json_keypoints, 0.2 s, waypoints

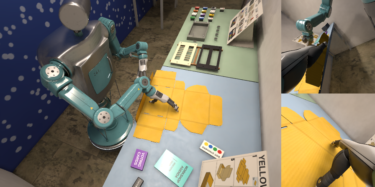R 545 -3 781, 6 0 -100, 100 0 6, 96, tips 17 -37 106, 25 131 110, 4 135 117. L 346 168 803, 10 -18 -98, -45 87 -20, 28, tips 55 -104 74, 26 -141 100, 3 -153 101. Base. Camera 728 -561 1590, -33 57 -75, 91 39 -11
{"right": {"points": [537.3, -2.8, 900.6, 487.2, -2.4, 777.1, 602.9, -2.8, 784.6], "thumb": [16.5, -37.0, 105.6], "index": [24.6, 130.6, 110.3], "middle": [4.3, 135.5, 116.8]}, "left": {"points": [334.6, 189.0, 920.3, 335.3, 188.7, 798.0, 357.0, 147.2, 807.6], "thumb": [55.4, -104.1, 74.4], "index": [26.3, -141.2, 100.0], "middle": [2.5, -152.6, 100.5]}, "base": [0.0, 0.0, 0.000]}

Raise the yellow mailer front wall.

{"right": {"points": [535.5, -3.0, 895.7, 486.9, -3.4, 771.6, 602.5, -2.3, 780.5], "thumb": [15.4, -36.6, 106.3], "index": [24.7, 130.5, 110.3], "middle": [4.6, 132.4, 118.8]}, "left": {"points": [309.0, 186.1, 904.9, 310.4, 183.3, 782.6, 331.9, 142.3, 793.0], "thumb": [55.5, -104.4, 74.5], "index": [26.9, -142.9, 97.7], "middle": [4.3, -152.1, 101.6]}, "base": [0.0, -0.3, 0.000]}
